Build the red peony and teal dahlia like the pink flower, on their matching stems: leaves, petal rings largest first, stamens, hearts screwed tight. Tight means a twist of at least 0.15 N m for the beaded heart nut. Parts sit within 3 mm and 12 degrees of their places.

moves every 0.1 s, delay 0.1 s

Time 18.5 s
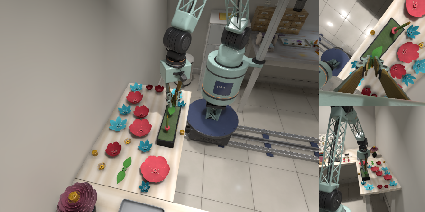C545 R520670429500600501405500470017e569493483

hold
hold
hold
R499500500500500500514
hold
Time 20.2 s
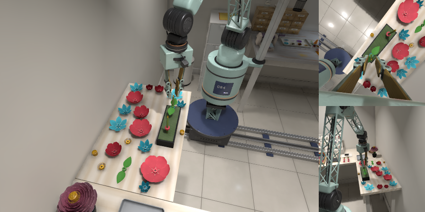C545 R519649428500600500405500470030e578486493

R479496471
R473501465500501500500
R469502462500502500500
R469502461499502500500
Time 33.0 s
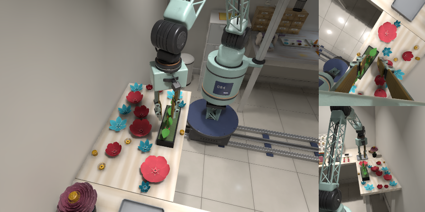C545 R510647387500600501401500485057e569502466

R490501472500517500500
R491501472499517500522
R491501473499517500500
R492501472499517501522
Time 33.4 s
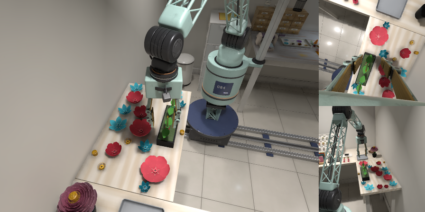C545 R506648374501600501401501511088e565509458

R492501470499517501500
R491503470499517501521
R490506471499517501500
R491511472499516500519
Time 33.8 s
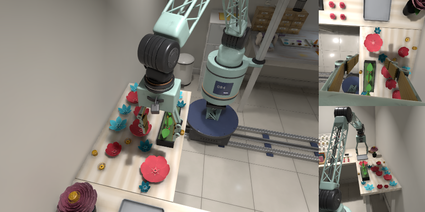C545 R503648362501600502407500536118e562518449

R491518475498515500500
R492527479498513501510
R494533483498509501500
R496537489499505501500
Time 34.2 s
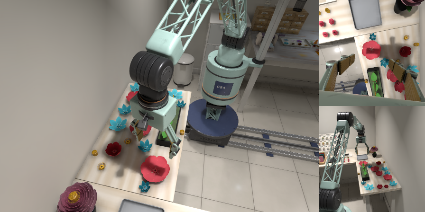C545 R499657351501600501417500556138e557528440

R499538495
R500538498498500501500
R500538500
R500534501
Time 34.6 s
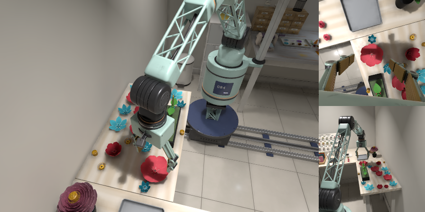C545 R499674349501600501419500558138e554536435

R501530500
R501524500
R500515500
R500508501
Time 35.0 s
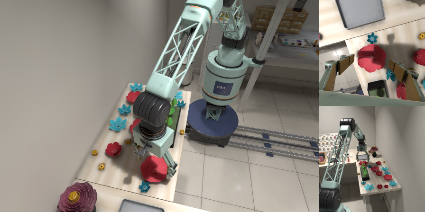C545 R499686349501600501419500558138e553540433

hold
hold
hold
hold
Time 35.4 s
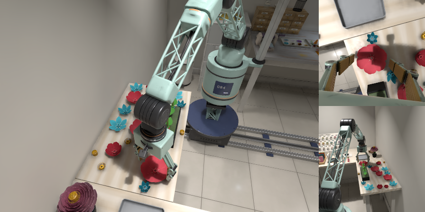C545 R499687349500600500419500558138e553540433

R501501500
R501503500
R500506500
R500507500
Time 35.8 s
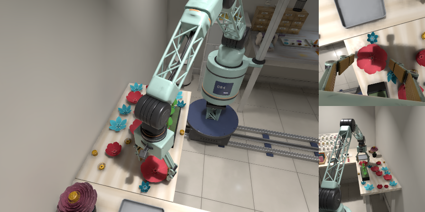C545 R499688349500600500419500558138e553540432

R500507499
R500505499
R500503500
hold
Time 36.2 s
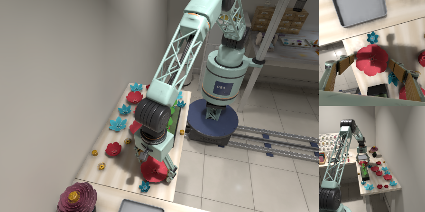C545 R499691349500600500419500558138e552542431

R500499500500500500495
R500500500
hold
hold
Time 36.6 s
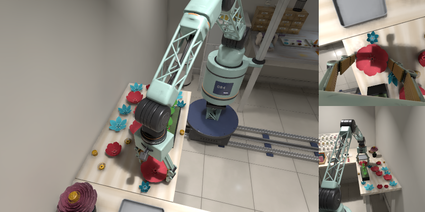C545 R499691349500600500419500558133e552542431

R500500500500500500487
hold
hold
hold
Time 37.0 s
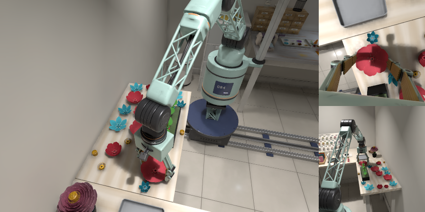C545 R499691349500600500419500558120e552542431

R500500500500500500494
hold
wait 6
R500496500
R500489500
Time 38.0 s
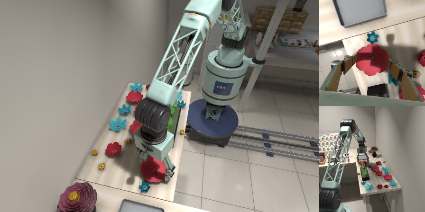C545 R499691349500600500419500558120e552541432

R500477499
R500468499
R500460500
R500456501
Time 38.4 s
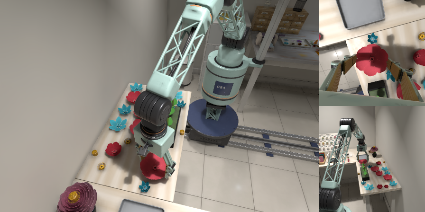C545 R499680349500600500419500558120e555535435

R502453506501499500500
R504453511501497499500
R508454521501494499500
R511459529501492499500
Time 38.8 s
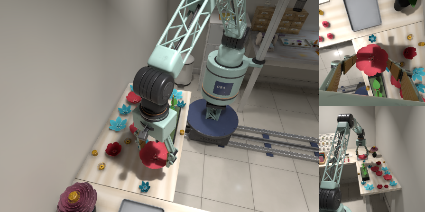C545 R500659352500600500417500555120e560523444

R513468536501491499500
R512477540502490499500
R511487542502490499500
R511495543502490499500
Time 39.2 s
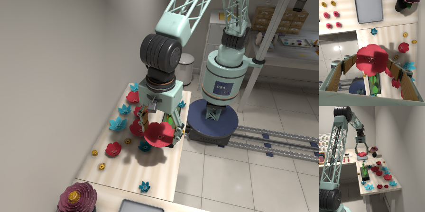C545 R505646368499600499410500543120e566508458

R511500542502490499500
R511500540502490499500
R510500535502491499500
R508501529502492499500
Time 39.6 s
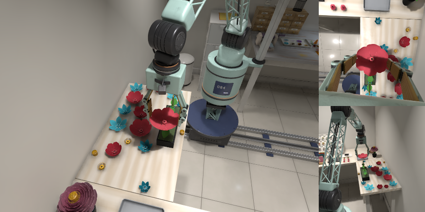C545 R510646386500600499404500528120e570499470

R506501521502495499500
R504500512502497500500
R502500505
hold
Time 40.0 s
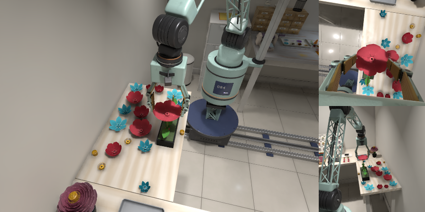C545 R512646394500600500402500521120e572497473

hold
hold
hold
R500501500
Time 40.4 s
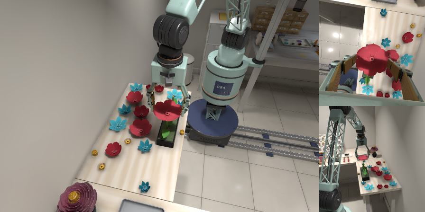C545 R512646394500600501402500521120e571497473

R501502500500499500500
R502503500
R501503500500499500500
hold
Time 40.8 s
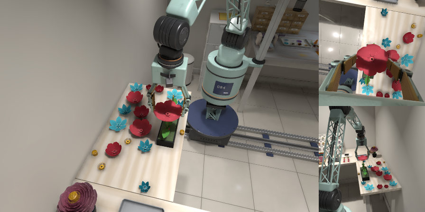C545 R513647394500600501402500520120e571497472

R500501500
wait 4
R500501500
R500503500
R500506500
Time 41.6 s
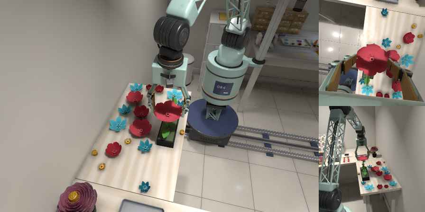C545 R513647394500600501402500520120e571498472

R500507500
R500507499
R500507500
R500508500
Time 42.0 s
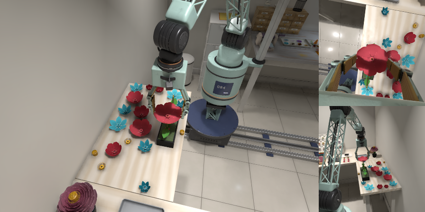C545 R513650394500600501402500520120e570499470

R501507501499500500500
R501505500
R501503500
R500503500
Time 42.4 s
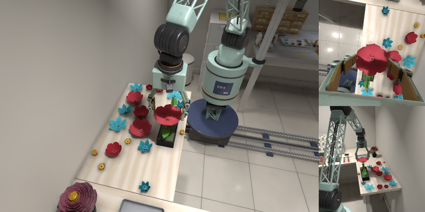C545 R513653394500600500402500520120e570499470

hold
hold
hold
hold
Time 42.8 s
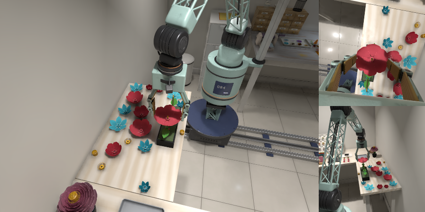C545 R513654394500600500402500520120e570499470

hold
R501500500
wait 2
R501501500
R501503500
R501506500
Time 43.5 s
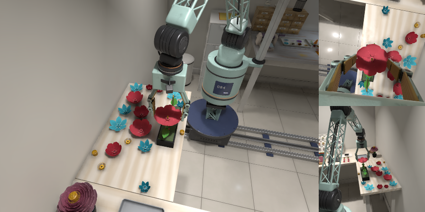C545 R513654394500600500402500520120e570499470

R502510500
R501513500
R501514500
R502514500
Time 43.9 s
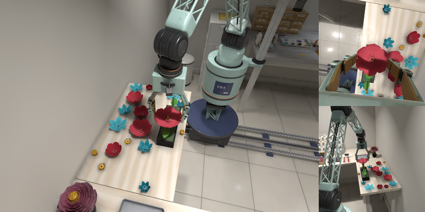C545 R513658394500600500402500520120e568501468

R502514500
R502513500
R501511500
R501508500
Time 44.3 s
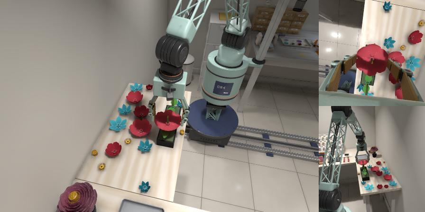C545 R513663394499600500402499520120e567503466

R502505500
hold
hold
R501502500
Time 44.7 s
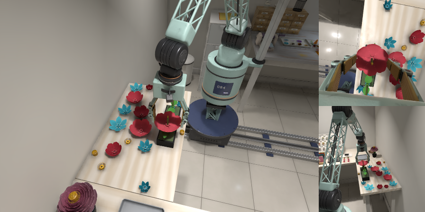C545 R513665394499600500402499520120e567503466

hold
R501502500500500499515
hold
hold
hold
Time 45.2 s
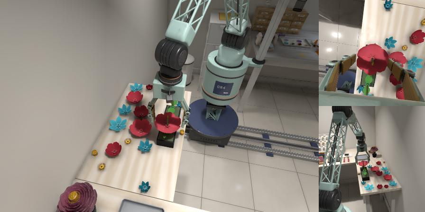C545 R513665394500600500402500520135e567503465

hold
hold
hold
hold
R500495500
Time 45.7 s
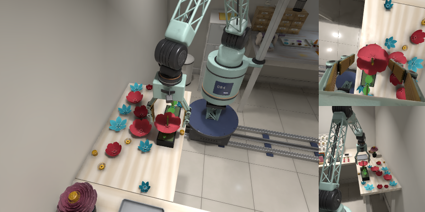C545 R513665394500600500402500520135e566503465

R500490500
R500481500
R500476500
R501473502
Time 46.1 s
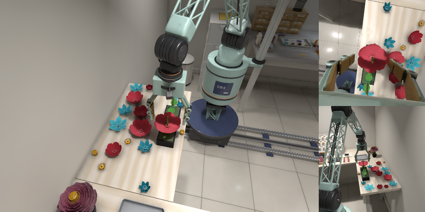C545 R513658394500600500402500520135e569500469

R501477505501499500503
R502486513501499500503
R504493522500499499495
R505497532500499499500
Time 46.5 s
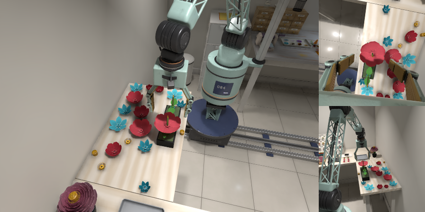C545 R514651400500600500402500519138e572496475

R505499538500498500489
R507500543501498500500
R508500544501498500497
R508500544501498500500
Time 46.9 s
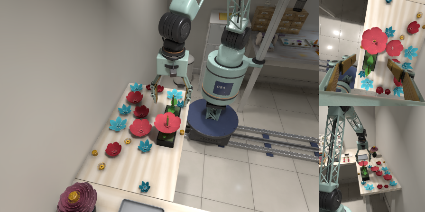C545 R517651417500600499401500516124e575489486

R508500543502498499497
R507501542502498499500
R508502543502498499497
R508502544502498500500
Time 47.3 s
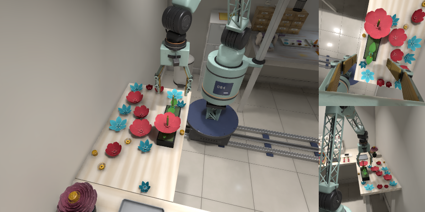C545 R520651436500600499401500513118e579484498

R508506543502498500497
R508512542502498500500
R508519542502498500500
R509526543502498500500
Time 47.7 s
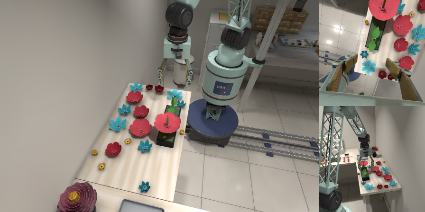C545 R523656455500600499400500509115e581481506

R509530543502498500495
R508533538502498500500
R506533533
R504533524502499500500
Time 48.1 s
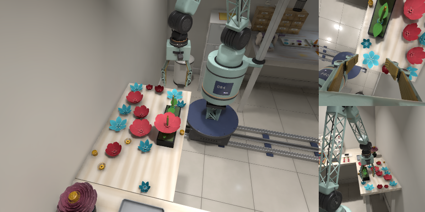C545 R527670472500600499400500507110e574483507

R502534515
R501534506
R501533502
R500529500
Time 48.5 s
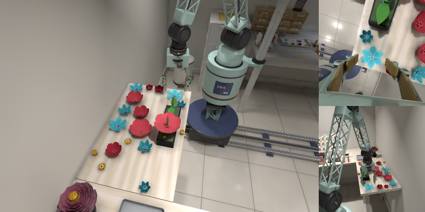C545 R527685476500600500400500506110e561490500

R499524500
R500516501
R500510500
R500505500
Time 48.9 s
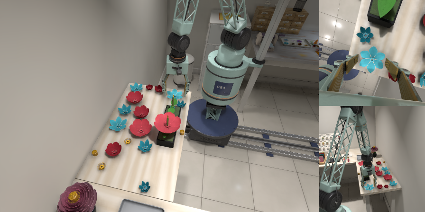C545 R527693476500600501400500506110e554495494

hold
hold
hold
R500500500500500500495
hold
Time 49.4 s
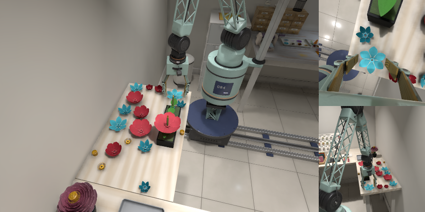C545 R527694476500600501400500506110e554495494

hold
R500500500500500500505
R500500500500500500488
hold
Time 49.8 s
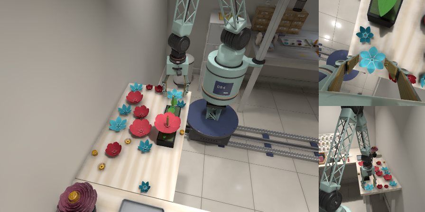C545 R527694476500600501400500506096e554495494

hold
hold
R500500500500500500494
hold
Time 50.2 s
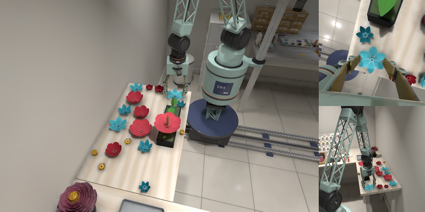C545 R527694476500600501400500506094e554495494

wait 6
R500496500
R500492499
R500485498
R500479497
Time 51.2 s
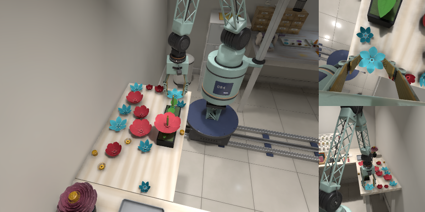C545 R527691476500600500400500506094e557493496

R499470493
R498464487500501500500
R496461481500502499500
R496461475500503499500
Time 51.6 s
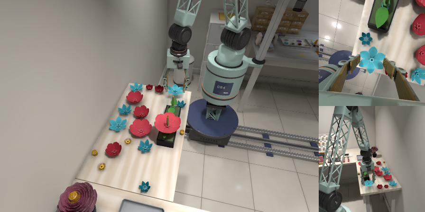C545 R527677472499600501400499507094e570485503

R495461468500503499500
R494461465500503499500
R494464464499503499500
R495468464499503499500
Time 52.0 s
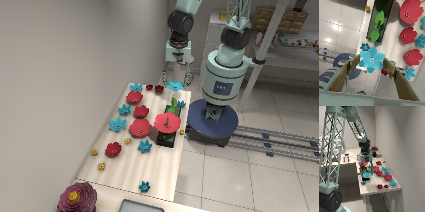C545 R525660458500600502401499512094e580481504

R494475464499503500500
R494481464499503500500
R494490464499503499500
R494495466499503499500
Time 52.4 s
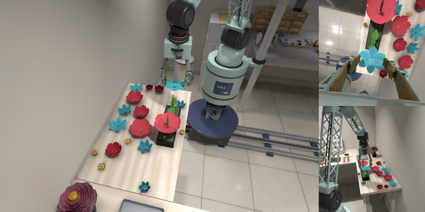C545 R523649443500600502401499517094e582482500

R495500471498503500500
R497501477498502500500
R498501485
R498502491499501500500
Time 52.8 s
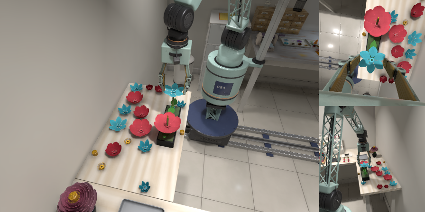C545 R521649431500600502402500520094e579485494

R499501495
R500500498
hold
hold
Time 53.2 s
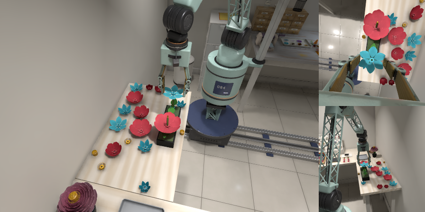C545 R521649430500600501402500521094e579485494

R500501499
hold
R500503499
R500504499
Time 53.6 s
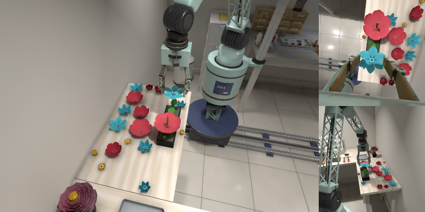C545 R521649429500600501402500521094e579485493

R500506499
R500506500
R500507500
R500508500
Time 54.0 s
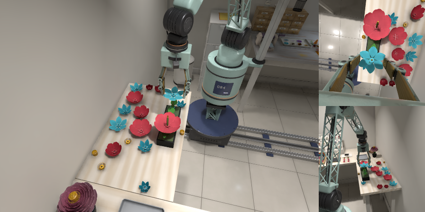C545 R521652429500600501402500521094e578486492

R500508500
R500508500
R500507500
R500507500
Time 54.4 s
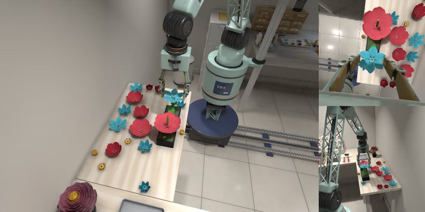C545 R521655429500600500402500521094e576487490

R500504500500500500500
hold
R500500500
hold
